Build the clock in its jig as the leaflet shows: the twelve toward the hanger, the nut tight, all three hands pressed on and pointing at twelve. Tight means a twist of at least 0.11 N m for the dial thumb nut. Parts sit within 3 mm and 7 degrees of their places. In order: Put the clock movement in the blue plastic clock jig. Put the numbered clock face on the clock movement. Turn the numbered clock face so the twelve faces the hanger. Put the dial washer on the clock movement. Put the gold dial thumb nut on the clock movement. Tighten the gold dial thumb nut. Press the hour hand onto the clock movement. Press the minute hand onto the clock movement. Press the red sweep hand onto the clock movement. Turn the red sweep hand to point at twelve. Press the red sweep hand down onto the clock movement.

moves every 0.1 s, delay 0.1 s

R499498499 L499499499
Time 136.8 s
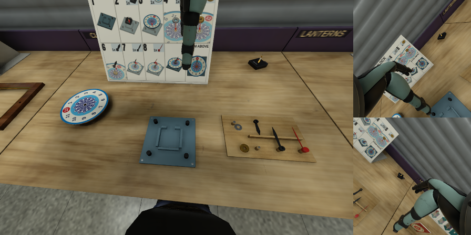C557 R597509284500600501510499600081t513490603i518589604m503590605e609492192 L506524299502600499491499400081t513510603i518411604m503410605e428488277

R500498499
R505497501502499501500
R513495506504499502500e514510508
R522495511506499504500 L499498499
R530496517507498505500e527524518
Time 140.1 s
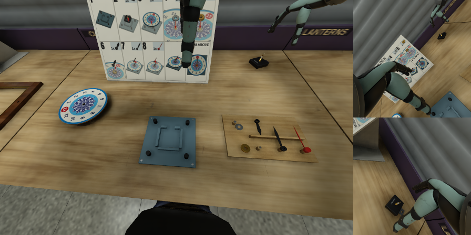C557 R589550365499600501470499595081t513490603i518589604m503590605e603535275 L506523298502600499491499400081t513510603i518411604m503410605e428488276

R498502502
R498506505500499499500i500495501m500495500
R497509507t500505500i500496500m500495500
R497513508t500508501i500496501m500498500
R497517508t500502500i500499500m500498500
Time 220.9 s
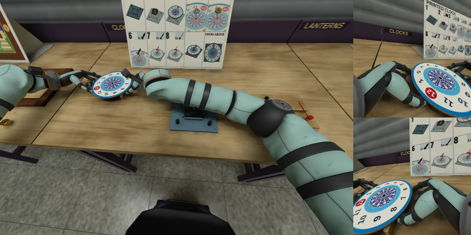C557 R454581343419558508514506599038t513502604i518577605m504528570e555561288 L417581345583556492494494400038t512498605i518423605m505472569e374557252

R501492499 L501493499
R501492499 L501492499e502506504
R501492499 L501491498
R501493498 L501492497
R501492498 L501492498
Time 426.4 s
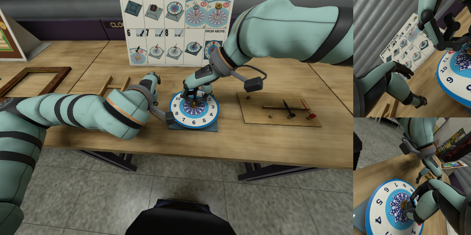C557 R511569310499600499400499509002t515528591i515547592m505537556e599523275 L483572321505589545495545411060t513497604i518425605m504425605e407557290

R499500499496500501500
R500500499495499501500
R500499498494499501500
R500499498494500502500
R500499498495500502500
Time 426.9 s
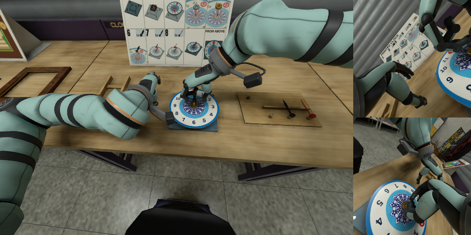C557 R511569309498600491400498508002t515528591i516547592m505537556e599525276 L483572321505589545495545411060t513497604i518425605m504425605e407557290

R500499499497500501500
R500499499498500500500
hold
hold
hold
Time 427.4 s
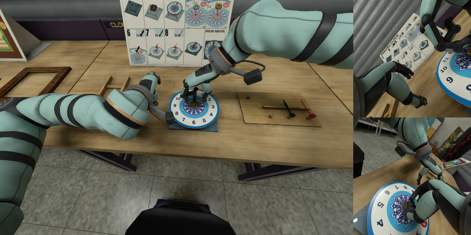C557 R511569309496599485400497508002t515528591i516547592m505537556e598526277 L483572321505589545495545411060t513497604i518425605m504425605e407557290

R500500499
hold
R500500498
R500501498
R499501498
R499501499
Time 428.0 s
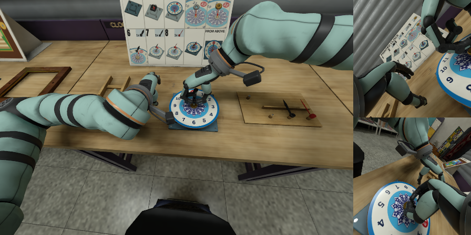C557 R511570309496599485400497509002t515528591i516547592m505537556e598527277 L483572321505589545495545411060t513497604i518425605m504425605e407557290

R499501499
R499500498
R500499498
hold
Rm500500501
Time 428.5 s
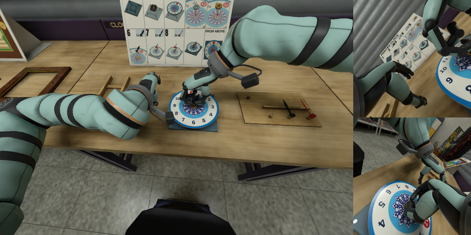C557 R510571309496599485400497508000t515529590i516545591m505537556e598527277 L483572321505589545495545411060t513497604i518425605m504425605e407557290

Ri500499500
Rt499502499
hold
Ri500498500
R500499499500498500500
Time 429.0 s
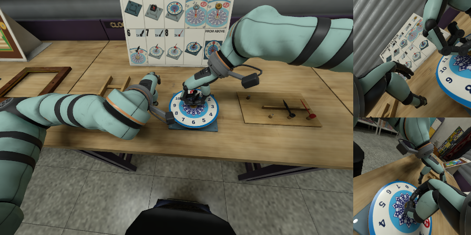C557 R510571309496599485400497508000t515530590i516544591m505537557e598527277 L483572321505589545495545411060t513497604i518425605m504425605e407557290

R500499499500497500500
R500499500500496500500t500502500
R501499500500494500500
R501499500500492500500
R500500500500491500500i500498499
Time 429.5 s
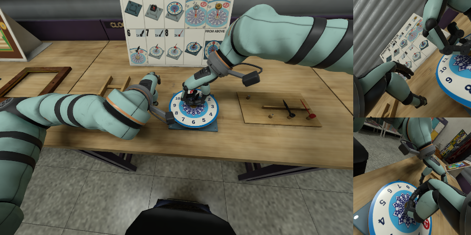C557 R511571309497599485400497502000t515531590i516543591m505537557e597528278 L483572321505589545495545411060t513497604i518425605m504425605e407557290

R500500500500490500500t500502499
R500500500500490500500m500500499
R500500500500490500500t499503499i500497499
R501500500500491500500t499503499m500500498
R501500499500491500500
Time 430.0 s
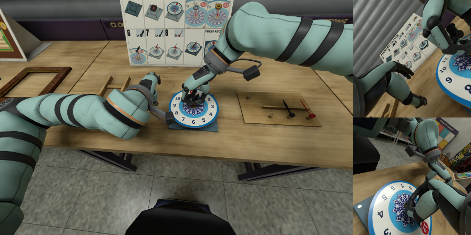C557 R511572309500599485401497483000t516532590i516543591m505537556e594531281 L483572321505589545495545411060t513497604i518425605m504425605e407557290

R501500499500490499500t499503499
R500500499500491499500m500500499
R499500500500493500500i501497499e492509505
R500500500500495500500t499503499
R500500500500497500500t499504499
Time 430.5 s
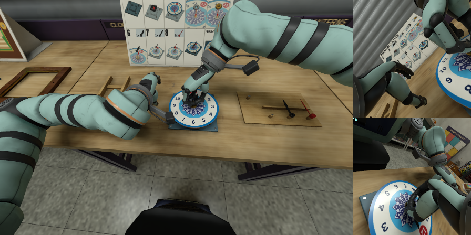C557 R511572308502599485405497467000t516533590i516541590m505537555e590533283 L483572321505589545495545411060t513497604i518425605m504425605e407557290

R500500500500498500500
hold
hold
hold
R499500499t499500499i499501499m500500502
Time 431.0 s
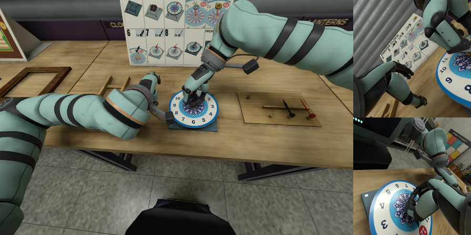C557 R511572309502599485407497464000t516533590i517541591m505537554e590534283 L483572321505589545495545411060t513497604i518425605m504425605e407557290

Rt498494501i498509501m500500505
Rt498489501i498515501m500499506
R499499499t498488501i497516501m500500505
Rt499491501m500499503
Rt500497500i500504500m500500502
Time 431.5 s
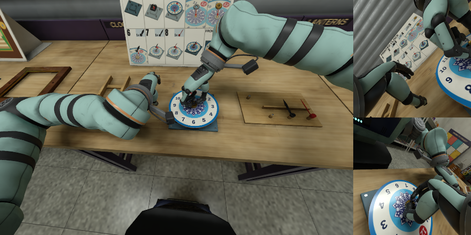C557 R511572308503599485407497464009t514524591i515554592m505536560e590534283 L483572321505589545495545411060t513497604i518425605m504425605e407557290

hold
Ri500499500
hold
R501498498
R501498499500502500500
R501498500501504500500
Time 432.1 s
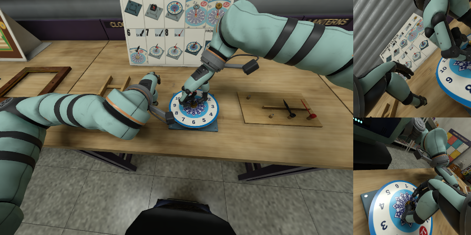C557 R511572308503599485406497465013t514521591i514558591m505536562e590534283 L483572320505589545495545411060t513497604i518425605m504425605e407557290

R501498500502507499500
R501498499502510499500
R500498499502512500500
R500498499503514500500
R501498499503515500500
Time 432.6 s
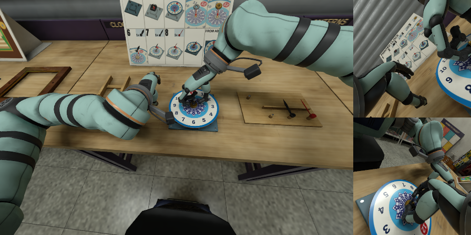C557 R511572309501599488402499482013t514521591i514558591m505536562e593532281 L483572321505589545495545411060t513497604i518425605m504425605e407557290

R501497499503515500500
R501497500503515500500
R501497500503515499500
R500498499503515499500
R500498499503515500500
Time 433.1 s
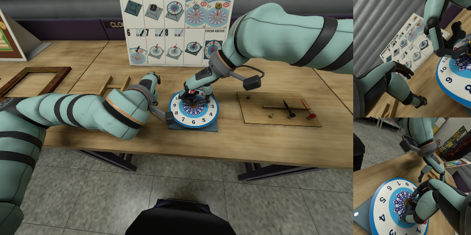C557 R512571309500600493401500511013t514521591i514558591m505536562e599529277 L483572321505589545495545411060t513497604i518425605m504425605e407557290

R501498500503515500500
R500498500503514499500
R500498500503513499500
R500498499503511500500e500490497
R500499499502508500500
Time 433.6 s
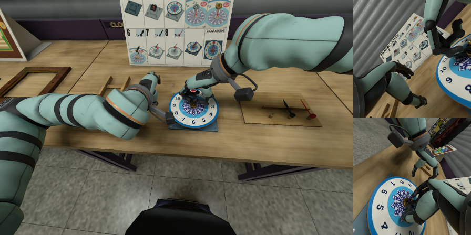C557 R512571310499600499407500537013t514521591i514558591m505536562e602523274 L483572321505589545495545411060t513497604i518425605m504425605e407557290

R501499499501505500500
hold
R500499499500501500500
hold
hold
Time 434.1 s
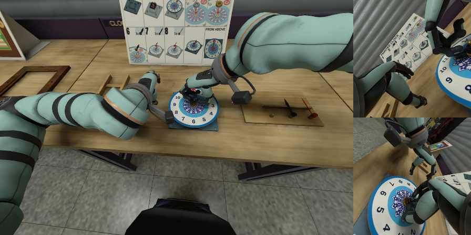C558 R512570310499600500410499543013t514521591i514558591m505536562e602520272 L483571320505589545495545411060t513497604i518425605m504425605e407556290

R500498499500498500500t500502499i500498500
R500498499500497500500
R500499499500495500500t500502500
R499499499500492500500t500501500i500498500
R499499499501490500500t500503499i500496499m500500498
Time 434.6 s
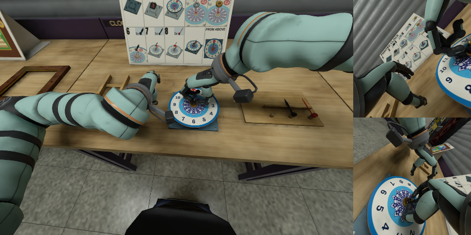C558 R512570310499600500407499537011t514523590i514556591m505536562e602521273 L483571320505589545495545411060t513497604i518425605m504425605e407556290

R499499499500490500500t500499500i500499500m500501500
R499499499500489500500t500500501i500501500m500500501
R498499499500489500500t500499501m500500501
R499500499500490500500
R499499499500492500500
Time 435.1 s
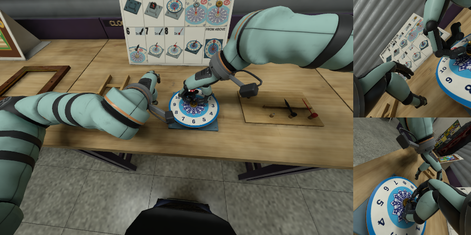C558 R511570310499600500402499518010t514523591i515555591m505536562e601525275 L483571320505589545495545411060t513497604i518425605m504425605e407556290

R499500499500494500500
R499500499500496500500
R500499499500498500500
hold
hold
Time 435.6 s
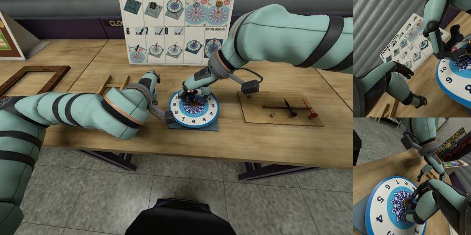C558 R511571310499600500400499509010t514523591i515555591m505536562e600527276 L483571320505589545495545411060t513497604i518425605m504425605e407556290

Rt500503499i500498500
R501499498t500505499i500495500
Rt500505500
R501499498i500496500
hold
R500499499i500498500
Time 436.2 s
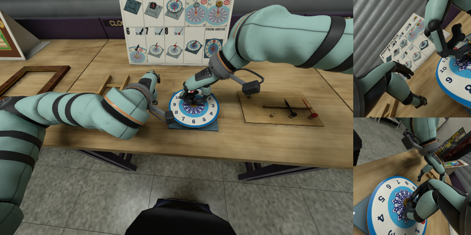C558 R511571310499600500400499509003t514528591i515551592m505536562e600527276 L483571320505589545495545411060t513497604i518425605m504425605e407556290

Rt500498500i500499500
Rt500499499i500497499m500500499
Rm500500497
Rt501503499i501496499
Ri501496499m500500497
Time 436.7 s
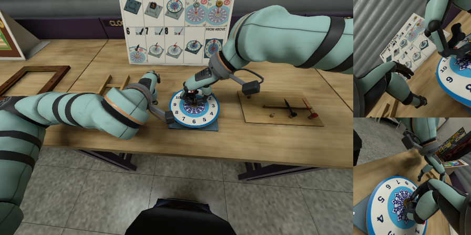C558 R511571310499600500400499509002t514527590i515549591m505536560e600527276 L483571320505589545495545411060t513497604i518425605m504425605e407556290

Rm500500497
Rt500504499
Rt500503499m500500498
Rt500502499
R500499499500501500500i500498499
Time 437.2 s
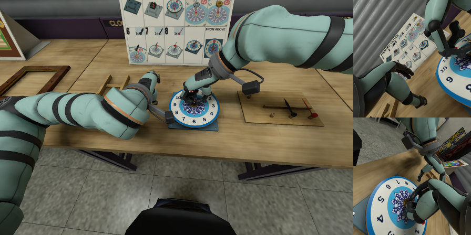C558 R511571310499600500400499509002t515528591i516548592m505536557e600527276 L483571320505589545495545411060t513497604i518425605m504425605e407556290

R501499499500503500500t500501499m500500501
R501498498501506500500m500500502
R500498498501507500500m500500503
R500498499500509500500i500498499m500500503
R500499499500511500500
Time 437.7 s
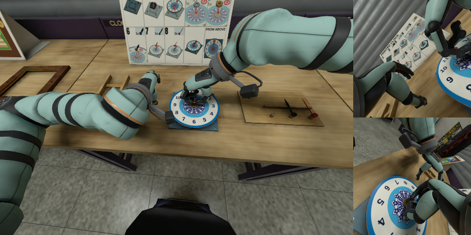C558 R511571310499600500402499519002t515528590i515548592m505536559e601526275 L483571320505589545495545411060t513497604i518425605m504425605e407556290

R500499499500511500500
R500499499500511500500e499491497
R500499499500512500500
R500498499501511500500
R500500499500511500500t500501500
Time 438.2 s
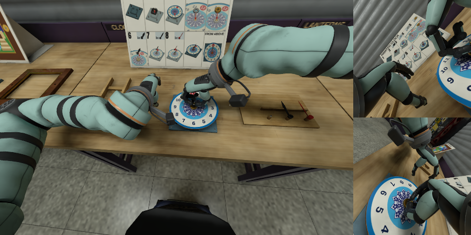C557 R511574311499600500408499540002t515528590i515548592m505536560e601523274 L483573321505589545495545411060t513497604i518425605m504425605e407558290

R501498500500511500500
R500498500500510500500
R500498499500508500500
R500498498500506500500
R500498498501504500500
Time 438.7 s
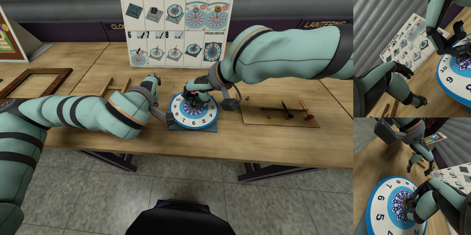C557 R512574312499600500417499555002t515528591i515548592m505536560e601520273 L483573321505589545495545411060t513497604i518425605m504425605e407558290

Rm500500501
R500499499500501500500
hold
Rt500501500
hold
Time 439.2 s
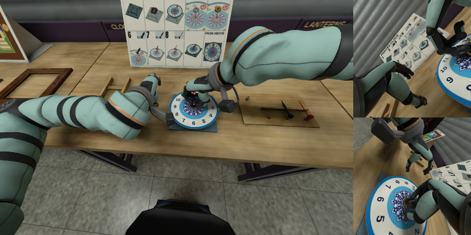C557 R512574312499600500419499558002t515528591i515548592m506536561e600519273 L483573321505589545495545411060t513497604i518425605m504425605e407558290

R500498498500498500500
R501499498500496500500
R501499499500496500500m500500501
R500499499500496500500i500499500
R500499499500496500500
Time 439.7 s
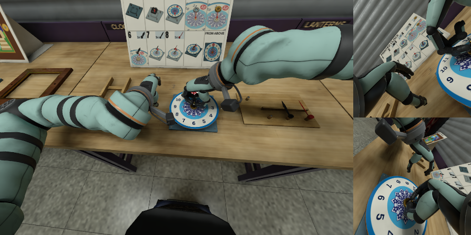C557 R512574311499600500416499554002t514528591i515548592m506536561e601520273 L483573321505589545495545411060t513497604i518425605m504425605e407558290

R500499499500496500500
Rt500500499i500499499
hold
hold
hold
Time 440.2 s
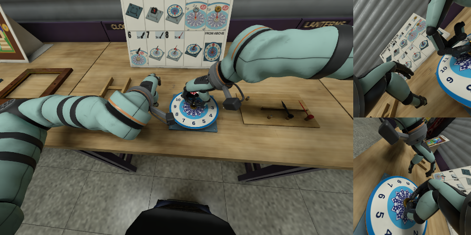C557 R512574311499600500414499550002t514528590i515548592m506536562e601521274 L483573321505589545495545411060t513497604i518425605m504425605e407558290

R500499499501499500500t500502499i500498499m500500499
Rm500500498
R500499499500499500500i500497499
R500500499t501503499m500500498
R500500499500499500500m500500498
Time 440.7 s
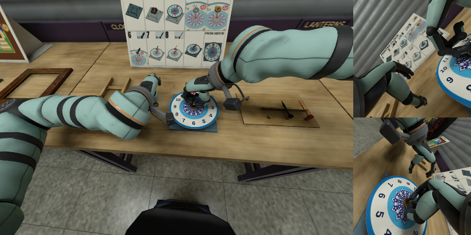C557 R511574312499600501413499549002t514527590i515548592m506536560e601521274 L483573321505589545495545411060t513497604i518425605m504425605e407558290

hold
Rm500501498
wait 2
Rt501505499i501495498
R500501499t501508497i502493496m500500499
Rt501510496i502491495m500500498
R500502499m500500498
Rm500500498
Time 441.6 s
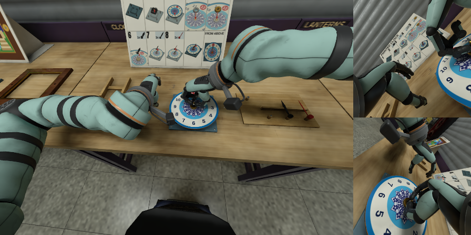C557 R512574312499600501412499548002t515528590i517548592m506537556e601521274 L483573321505589545495545411060t513497604i518425605m504425605e407558290

Rm500500498
R499503498
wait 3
Rt501511495i501490494m500501499
Rt501512495i501489494
R500503499
hold
R500504499
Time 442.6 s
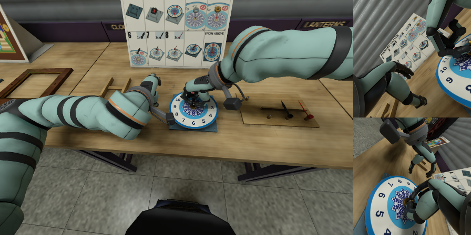C557 R511574312499600501412499548003t515528590i516548592m506538552e601521274 L483573321505589545495545411060t513497604i518425605m504425605e407558290

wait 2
R500502499t501506498i501494497
R500500498t500500501i500499500
R500498498t500499500i500501500
R500496498t500498500i500502500
R500494498t500497500i500503500
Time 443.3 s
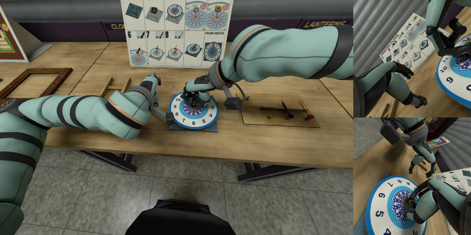C557 R512574311499600500412499548003t515527590i516548592m506538552e601521274 L483573321505589545495545411060t513497604i518425605m504425605e407558290

R500493498t499494501i499507500m500499502
R499491499t499494500i498508500m500499505
R499489499t499497500
R499487499t500499500m500500505
R500486499m500500505
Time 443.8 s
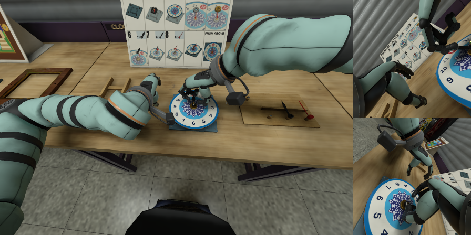C557 R511569311499600501412499548013t514521590i515557592m506537557e601519273 L483573321505589545495545411060t513497604i518425605m504425605e407558290

R500488499
R500491499m500500503
hold
hold
hold
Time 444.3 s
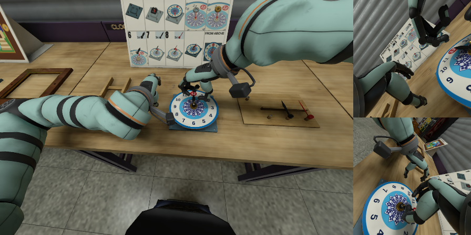C557 R511565311499600501412499548013t514521591i514558592m506537562e601517272 L483573321505589545495545411060t513497604i518425605m504425605e407558290

R505497498
R510496497
R517495497
R523494496
R528496495
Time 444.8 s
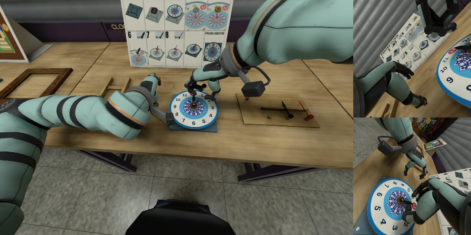C557 R517564311499600501412499548014t514521591i514558592m506537562e604517270 L483573321505589545495545411060t513497604i518425605m504425605e407558290

R531498495500499499500
R533499495500498499500
R533499494499498500500
R535500492499499500500
R537501492500499500500
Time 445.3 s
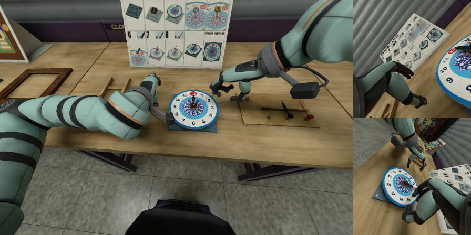C557 R534564308499600501411499546014t514521591i514558592m506537562e616520259 L483573321505589545495545411060t513497604i518425605m504425605e407558290

R537500492500498499500
R536499493
R534500494499499500500
R533500495499498500500
R532500496
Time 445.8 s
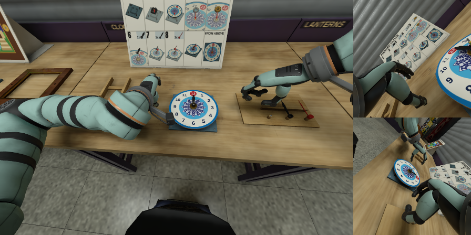C557 R554564305499600501410499544014t514521591i514558592m506537562e626522243 L483573321505589545495545411060t513497604i518425605m504425605e407558290

R531501496500499499500
R532502495500499499500
R533504495500498499500
R533507496
R533510496
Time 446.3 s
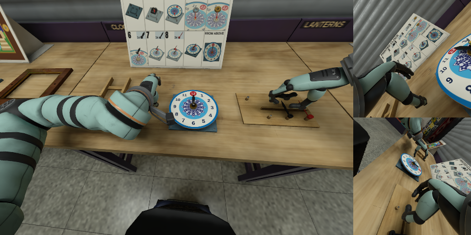C557 R573567303499600501409499541014t514521591i514558592m506537562e630523232 L483573321505589545495545411060t513497604i518425605m504425605e407558290

R528512497
R520512498
R511511499
R505509500
hold
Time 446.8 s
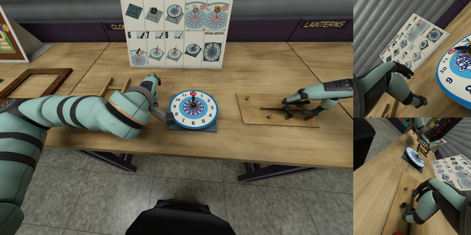C557 R584574302499600501409499541014t514521591i514558592m506537562e631524226 L483573321505589545495545411060t513497604i518425605m504425605e407558290

R499500499
hold
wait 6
R499499499t500502499i500498499
R499500499t500505498i500496498m500500499
R499502498t500502500i500498500m499500500
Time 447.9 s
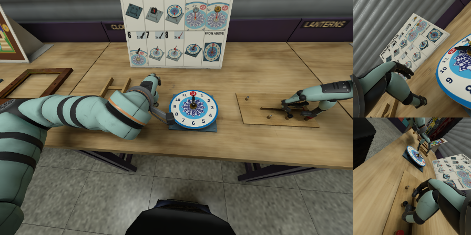C557 R584575302500600500409500541013t514521590i514557591m506537562e631524226 L483573321505589545495545411060t513497604i518425605m504425605e407558290

R499503498t500504499i500496499m500500498
R500504499t500499501i500501501m500500501
R500504499
R499504499
R499504500
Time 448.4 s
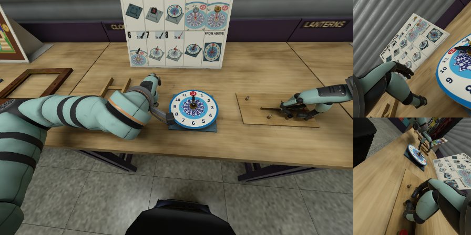C557 R585577302500600500409500541009t514524590i515555591m505537562e632524226 L483573321505589545495545411060t513497604i518425605m504425605e407558290

R500502500
R500501499
hold
hold
hold
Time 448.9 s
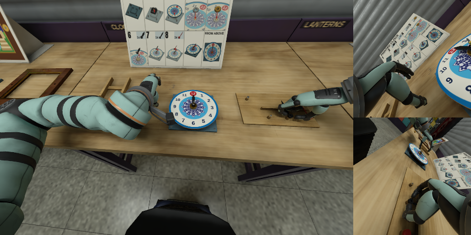C557 R585579302500600500409500541010t514523590i515556591m505537563e632525226 L483573321505589545495545411060t513497604i518425605m504425605e407558290

R499499499
R499501499
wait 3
Rt500505500i500495500
R499498498
Ri500495500
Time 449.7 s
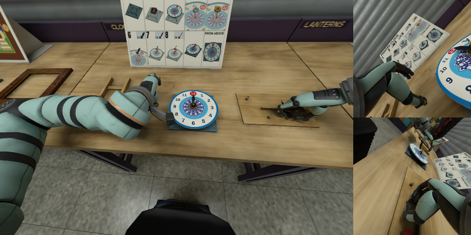C557 R585580302500600500409500541009t514524590i515555592m505537563e632525226 L483573321505589545495545411060t513497604i518425605m504425605e407558290

Ri500497500
hold
Rt500498499m500500499
Rt501500498i501497498m500500497
hold
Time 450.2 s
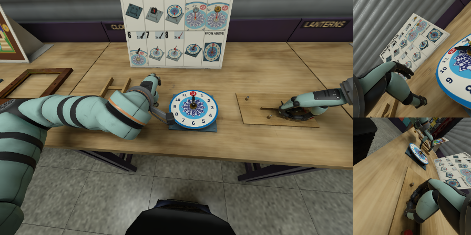C557 R585580302500600500409500541004t514527590i515550592m505537563e632525226 L483573321505589545495545411060t513497604i518425605m504425605e407558290

Rt501503499i501496498m500500497
Rm500500497
hold
Rm500500497
hold
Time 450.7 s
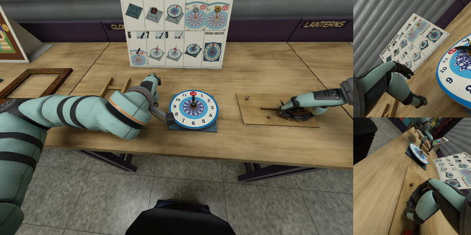C557 R584580302500600500409500541003t515528589i516549591m505537558e632525226 L483573321505589545495545411060t513497604i518425605m504425605e407558290

Rm500500498
Rt500503499m500500498
hold
hold
R500497498
